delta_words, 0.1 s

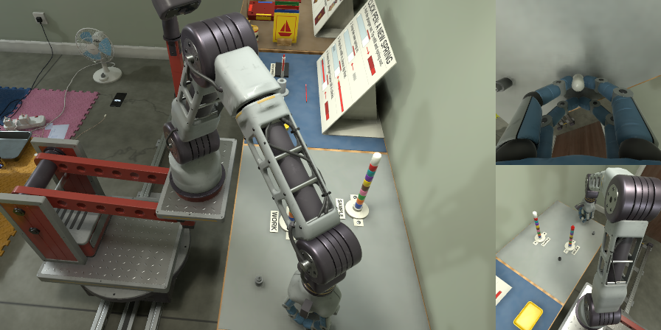R 124 750 277, 0 100 0, 86 0 -51, 12, tips 19 -14 146, 18 14 146, -18 6 144, -18 -6 144. Camera 771, 0 74 68, 100 0 0

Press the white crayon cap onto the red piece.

R left 1 up 21 away 8 close 12t500510496i500486495m500494497r500506497
